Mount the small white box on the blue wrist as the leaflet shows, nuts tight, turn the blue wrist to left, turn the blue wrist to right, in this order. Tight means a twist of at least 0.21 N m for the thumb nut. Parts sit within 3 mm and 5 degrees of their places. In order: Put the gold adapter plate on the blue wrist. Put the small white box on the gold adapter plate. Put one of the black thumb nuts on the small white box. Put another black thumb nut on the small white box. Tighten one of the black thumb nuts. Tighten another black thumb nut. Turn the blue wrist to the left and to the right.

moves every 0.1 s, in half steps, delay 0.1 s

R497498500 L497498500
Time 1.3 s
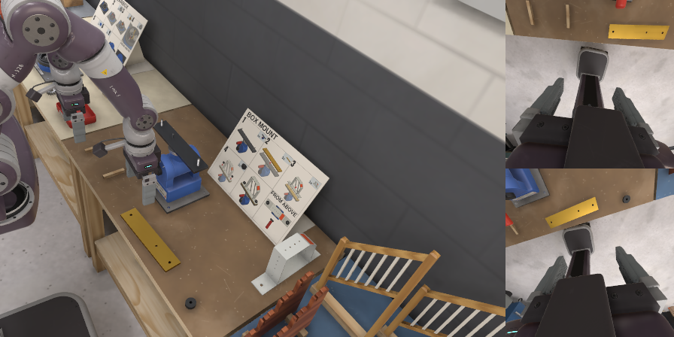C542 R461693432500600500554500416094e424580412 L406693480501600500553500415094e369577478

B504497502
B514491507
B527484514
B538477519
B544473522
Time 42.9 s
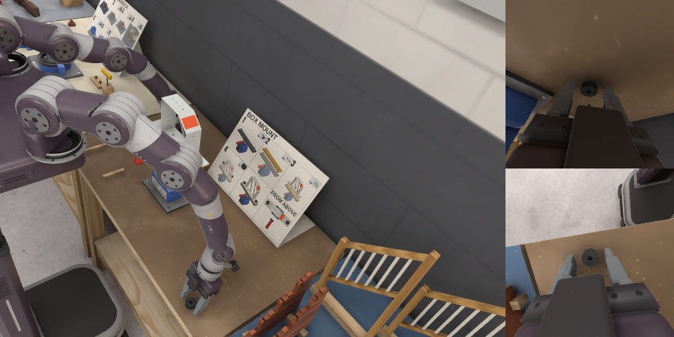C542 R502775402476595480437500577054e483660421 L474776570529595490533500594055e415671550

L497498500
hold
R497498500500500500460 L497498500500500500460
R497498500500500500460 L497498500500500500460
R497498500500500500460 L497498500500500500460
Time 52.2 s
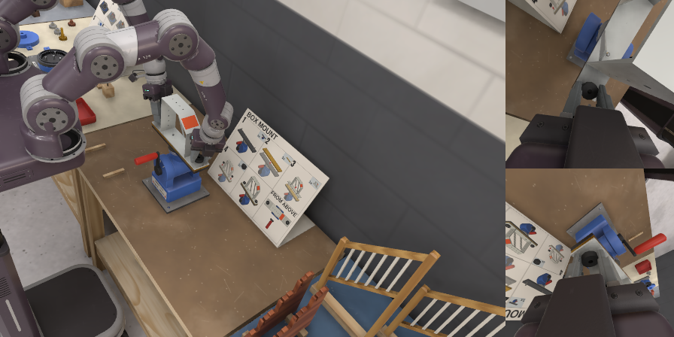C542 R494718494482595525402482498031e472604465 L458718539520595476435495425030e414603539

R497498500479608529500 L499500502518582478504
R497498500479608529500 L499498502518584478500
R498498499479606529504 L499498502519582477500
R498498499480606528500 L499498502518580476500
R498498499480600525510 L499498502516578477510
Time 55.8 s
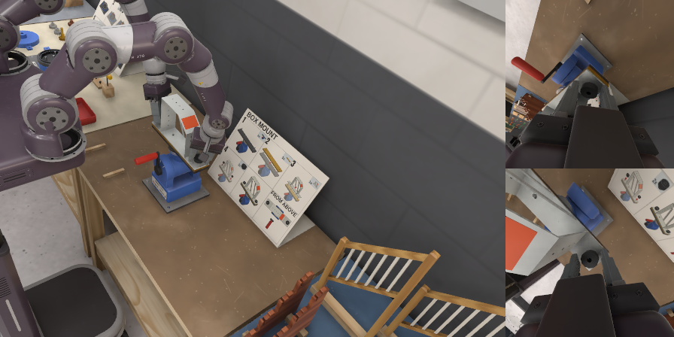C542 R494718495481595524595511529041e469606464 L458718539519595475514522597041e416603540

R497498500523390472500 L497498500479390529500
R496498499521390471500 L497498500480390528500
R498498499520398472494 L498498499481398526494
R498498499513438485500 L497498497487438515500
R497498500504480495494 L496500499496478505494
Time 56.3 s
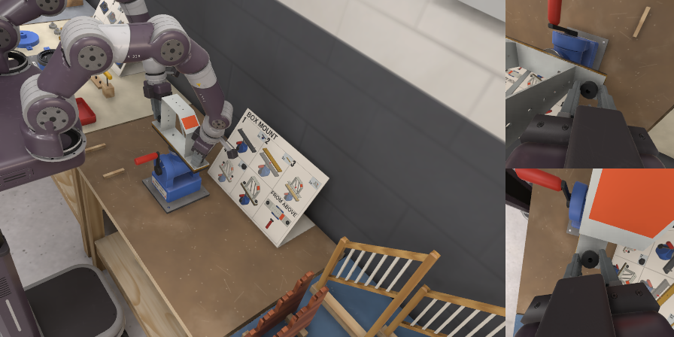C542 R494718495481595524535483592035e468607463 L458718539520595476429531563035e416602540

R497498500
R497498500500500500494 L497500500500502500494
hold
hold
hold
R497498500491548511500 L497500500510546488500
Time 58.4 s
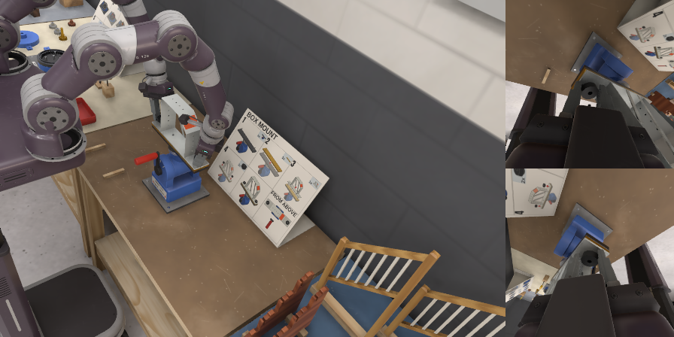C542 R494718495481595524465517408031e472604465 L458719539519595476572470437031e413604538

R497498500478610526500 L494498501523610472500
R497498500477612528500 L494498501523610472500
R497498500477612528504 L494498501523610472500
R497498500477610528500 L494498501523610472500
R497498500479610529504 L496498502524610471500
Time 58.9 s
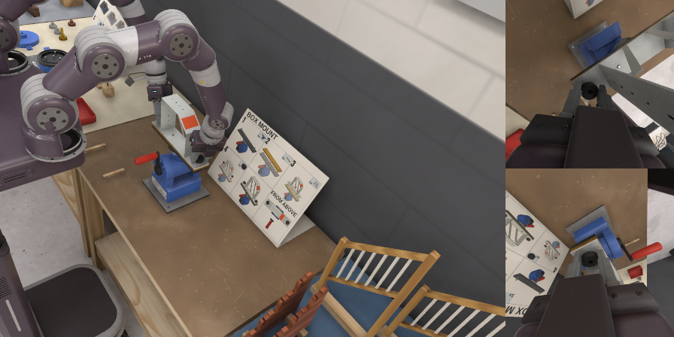C542 R494718494482595525402485486031e472603466 L458719539519595476472482406031e411606537

R497498500479610529500 L496498502524610471500
R499498502479610529504 L496498502524610471500
R499498502479610529500 L496500502523610472504
R500498500479612529500 L497498500521610471500
R500498500480604525510 L497498500520602472510
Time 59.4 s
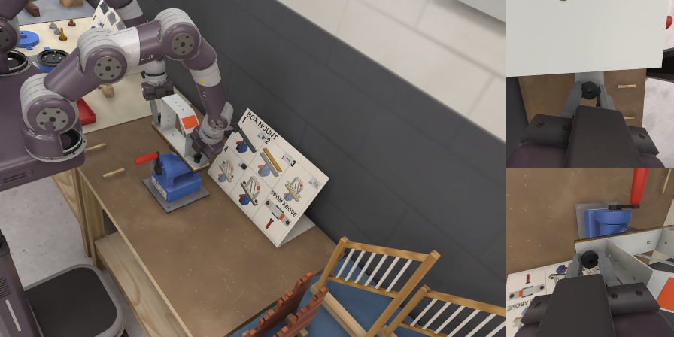C542 R494718495481595525448469580031e473603466 L458719539519595476403514479031e409608536

R500498500486564514500 L496498499514564480500
R496498499
R496498499499502502500 L497498500501502498500
hold
hold
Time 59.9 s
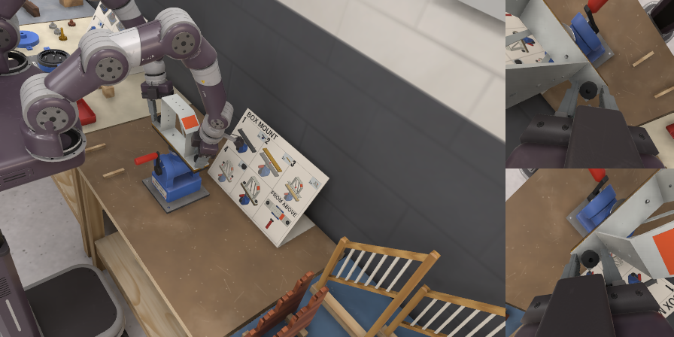C542 R494718495481595524486473595041e473603466 L458719539520595476405524519040e408609536

hold
hold
R496498499
hold
R496498499
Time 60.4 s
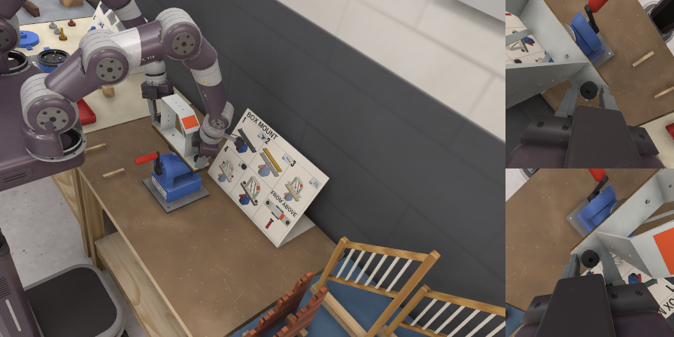C542 R494718495481595524485473595041e473603466 L458719539520595476405524518040e408609536

hold
hold
R497498500510454488500 L497498500491454511500
R497498500520406475500 L497498500481408523500
R498498499523392472500 L496498499478394526500
R498498499521390471500 L497498500480392528500
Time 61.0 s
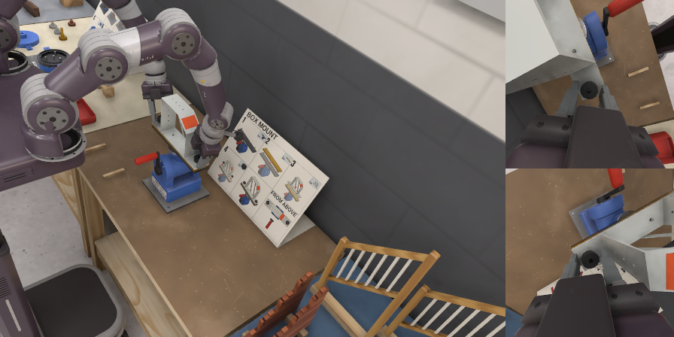C542 R494718495481595525442469576041e473604466 L458719539520595476405513473040e409607536

R497498500521390471500 L497498500479392529500
R497498500523390472500 L497498500477392528500
R496498499522390474500 L497498500477392528500
R496498499523390472500 L497498500477392528500
R497498500523390472500 L498498499479392529500
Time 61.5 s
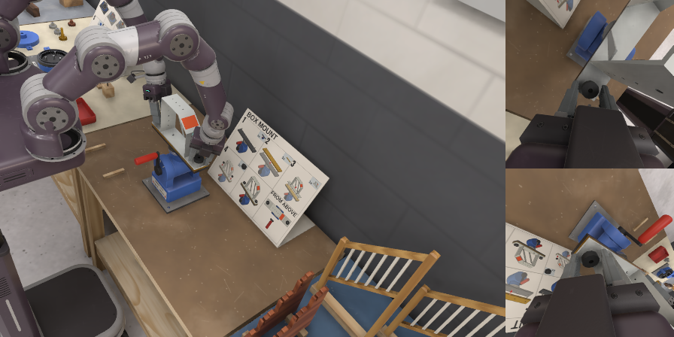C542 R494718494481595524403486479041e472604465 L458719539519595476476481405040e411606538

R497498500521390471500 L497498497479392529500
R497498500521390471500 L496500499478392526500
R498496499523390472500 L497498500478392526500
R496498499522390474500 L497498500477392528500
R497498500520392472500 L498498499477392528500
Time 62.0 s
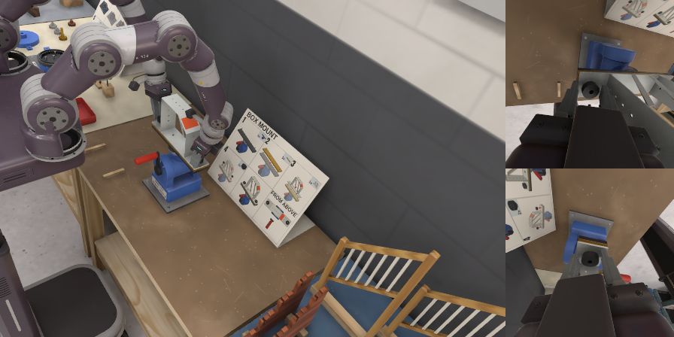C542 R494718494481595525471519406041e471605465 L458719539519595476573470439040e413605538

R497498500521390471500 L497500500480392528500
R497498500523390472500 L497498500480394528500
R498498499523390472500 L497498497478394526500
R497498497521390471500 L498498499477392528500
R496498499520392472500 L497498500477392528500
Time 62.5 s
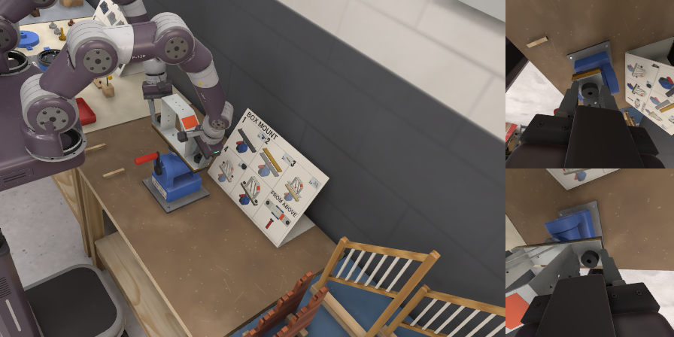C542 R494718494481595525572531437041e469606464 L458719539519595476592491539040e414604539

R497498500520392472500 L497498500478392526500
R497498500523390472500 L497500500480392528500
R497498500523390472500 L497498500480392528500
R498498499521390471500 L497498497478392526500
R498498499521390471500 L498498499477392528500
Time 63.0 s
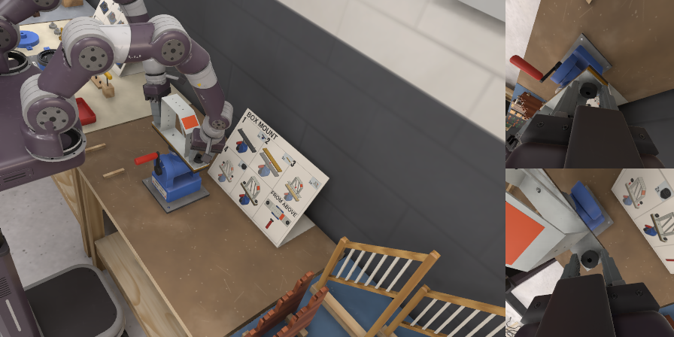C542 R494718495481595524592509537041e468607463 L458719539520595476511522597040e415603539

R497498500523390472500 L497498500479392529500
R496498499522398474494 L497498500481400526494
R497498500513438485500 L497500500487438515500
R497498500502480494494 L497500500496480505494
L497498500500498500500
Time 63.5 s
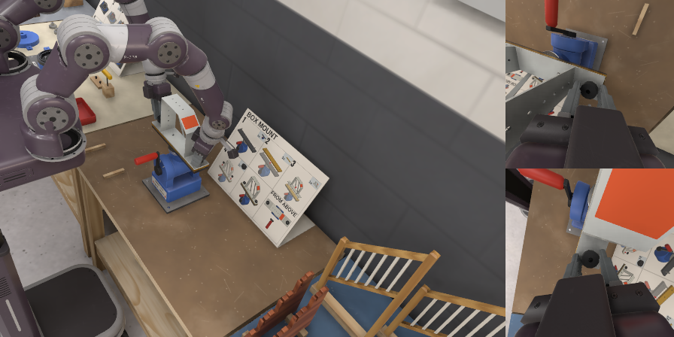C542 R494718495481595524536484592031e466608463 L458719539520595476435531569031e415603540

R496498499500500500494 L497498500501500498494
hold
hold
hold
R496498499491548511500 L497498500510548488500
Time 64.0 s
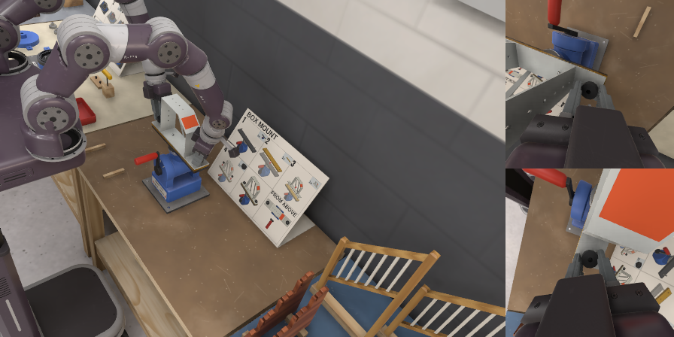C542 R494718495481595524535484592030e466608463 L458719539520595476435531569031e415603540

R496498499481596523500 L497498500519594477500
R496498499479608529500 L497498500523608472500
R496500499479608529504 L497498500523610469500
R496500499479610529500 L497498500521610471500
R497500500477612531500 L497498500521610471500
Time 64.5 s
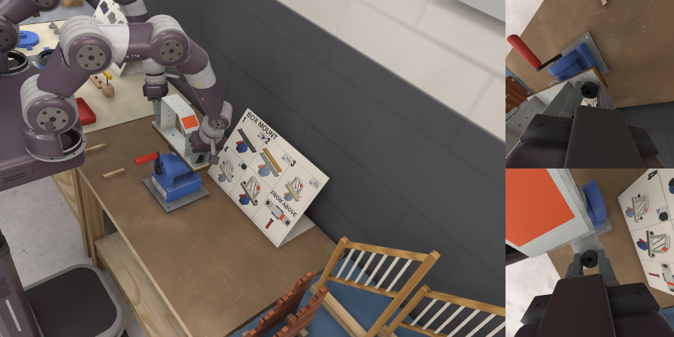C542 R494718495482595525597513520031e468607463 L458719539519595475530518594031e415604539

R497500500477610531504 L497500500521610471500
R497498500477610531500 L497500500524610471500
R497498500479608529500 L497500500524610471504
R497498500479610529504e504500501 L496500499523610472500e502502501
R498498499479612529500 L497498500521610471500
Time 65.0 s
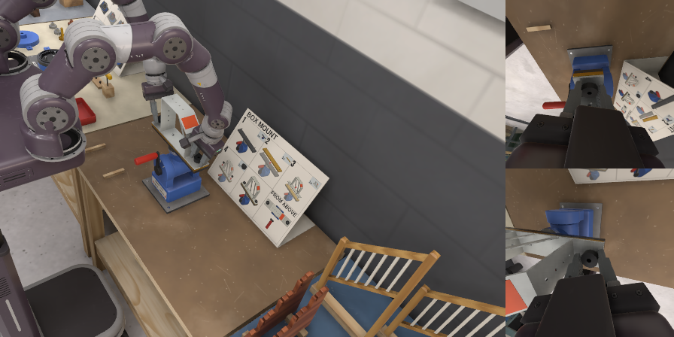C542 R493718495481595524557530424031e469606464 L458719539519595476597485519030e414604539

R500498500479610529500 L496498499521610471504
R498498499480610528500 L496498499523610469500
R498498499478610526500 L496498499523610469504
R500498497477610528500 L494498501521610471500
R498500499477610528500 L494498501523610472500
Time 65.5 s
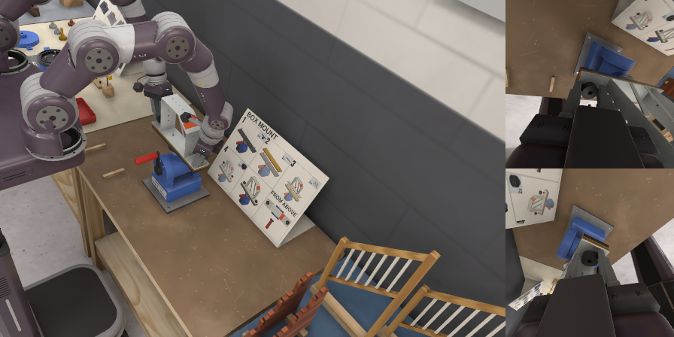C542 R494718495481595525454514412031e471605465 L458719539520595476556469423031e412605538

R498500499477610528500 L494498501523610472500
R498500499477610528504 L494498501523610472500
R498498499477612528500 L494498501523610472500
R497498497476610529500e502500501 L494498501524610471500e498502499
R498498499476610529500 L494500501524610471500
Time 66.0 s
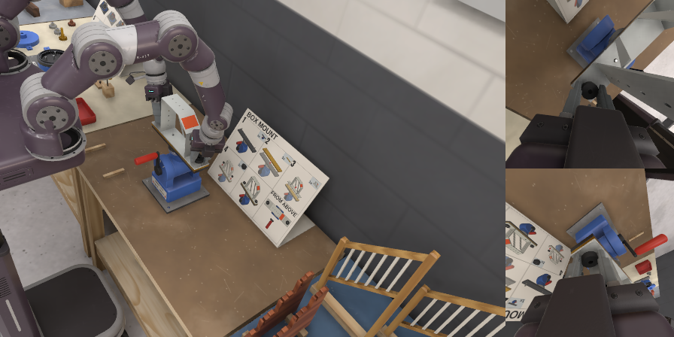C542 R494719495482595525402482498031e472605465 L458719539520595476452488413030e411606537

R498498499479610529504 L496500502523610472500
R498496499479612529500 L496500502523610472504
R498496499479610529500 L497498500524608471500
R498496499477610528500 L497498500523610469500
R500496500478604526510 L496496499521604471510
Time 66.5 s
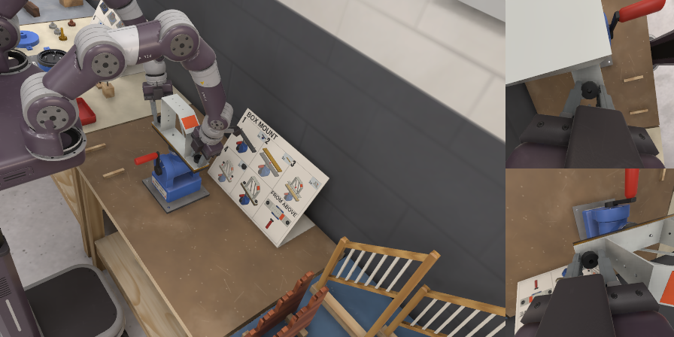C542 R493719495481595524459470586031e473604466 L458719539519595476402519500031e409609536

R498498499487564515500 L496496499514562480500
R496498499 L497498500505520491500
hold
hold
hold
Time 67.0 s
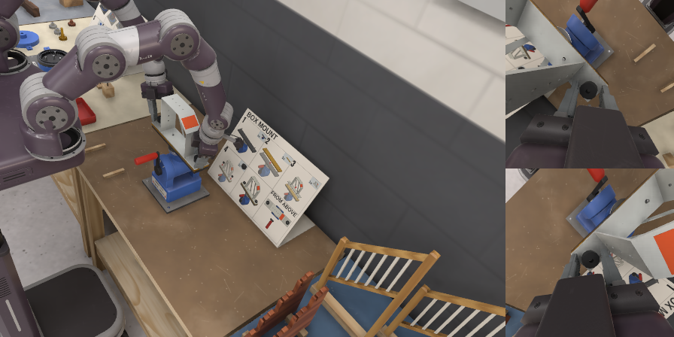C542 R494718495481595525487473595041e473604466 L458719539520595476408527528040e407609536

R498498499500500500500
R497498497501492498500 L497498497499492502500
R497498500510454488500 L496498499491454514500
R499498502518412476500 L497498500482412524500
R497498500520394472500 L497498500478394526500
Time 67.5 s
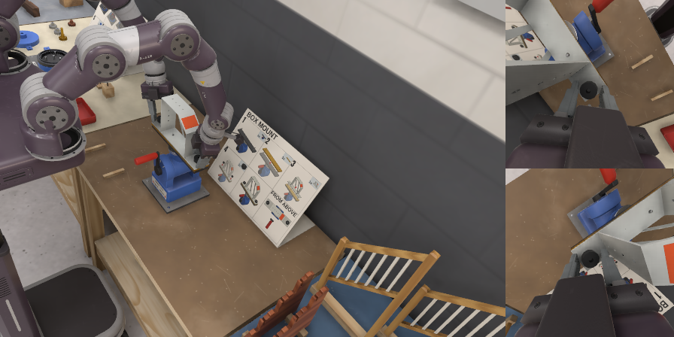C542 R494718495482595525452470583041e472604466 L458719539519595476402518492040e408608536

R497498500522390474500 L497498500478390526500
R497498500523390472500 L499498502479390529500
R497498500523390472500 L498498499477392528500
R497498500523390472500 L497498497477390528500
R498498499523392472500 L496500499479390529500
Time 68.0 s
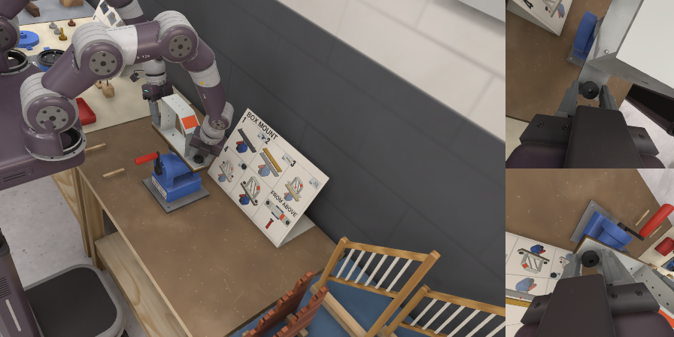C542 R494718495481595525402483491041e471605465 L458719539520595476459486410040e411606537

R497498497521392471500 L497498500479392529500
R496498499521390471500 L497498500477392528500
R497498500523390472500 L497498500477390528500
R497498500522390474500 L497498500477390528500
R497498500520390472500 L498498499477390528500
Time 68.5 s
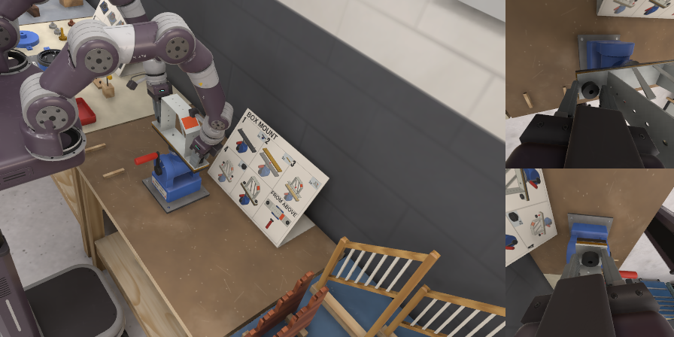C542 R494718495481595525460515410041e470606464 L458719539519595476561469427040e413605538

R497498500521390471500 L498498499480390528500
R496498499523390472500 L496500499480392528500
R497498497523392472500 L497498500477392528500
R498498499522392474500 L497498500477390528500
R497498500520390472500 L498498499478390526500
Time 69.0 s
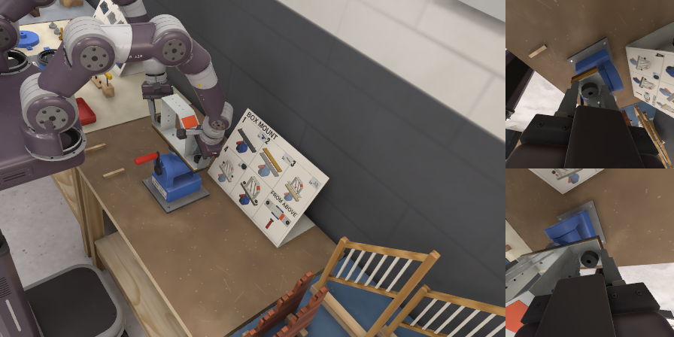C542 R494718495481595525562531428041e469607464 L458719539519595476596487525040e414604539

R497498500521390471500 L498498499478390526500
R497498500523390472500 L497498500477392528500
R497498500523390472500 L497498500477390528500
R498498499521392471500 L496500499479390529500
R497498497521392471500 L498498499479392529500
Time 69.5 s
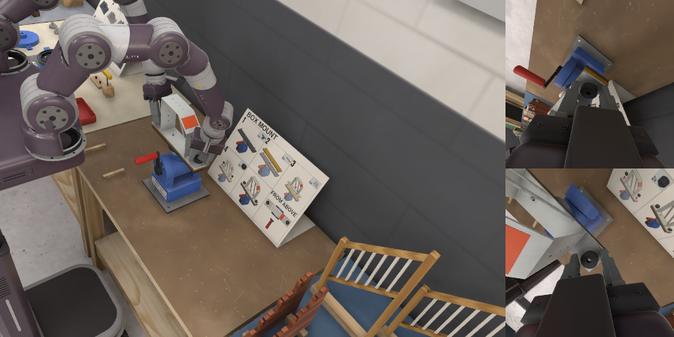C542 R494718495481595524596513525041e467609463 L458719539520595476525519595040e415604540

R496498499523390472500 L498498499477390528500
R497498500523390472500 L497498500480390528500
R499498502520398472494 L497500500481400526494
R497498500511438483500e515488507 L497498500487438515500e501502498
R496498499504480495494 L497498500496478505494
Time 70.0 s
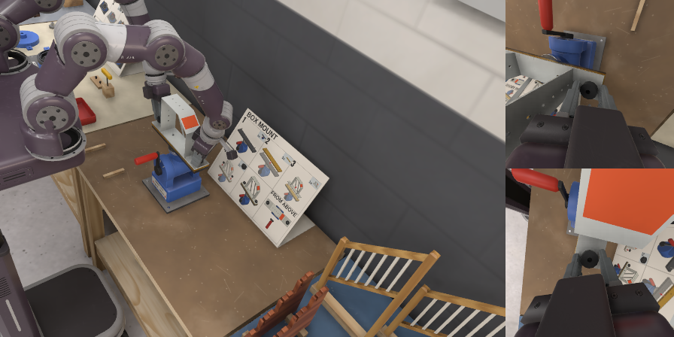C542 R494718495481595524538485591035e467609463 L458719539520595476437531571034e416603540

R497498500501498498500
R497498500500500500494 L496498502500502500494
hold
hold
hold
R497498500491548511500 L496498502510548488500
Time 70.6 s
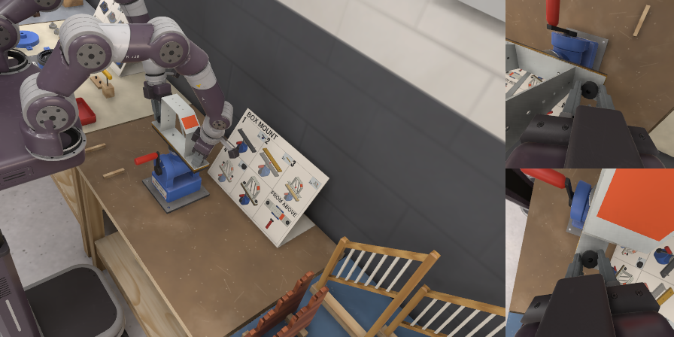C542 R494718495481595524537484592030e467608463 L458719539520595476436531571031e416603540

R497498500481594523500 L496500502520594475500
R497498500477608528500 L496500502521610471500
R497498500477610528504 L496500502521610471500
R497498500477610528500 L496500502523612469500
R497498500477610531500 L496500502524612471500
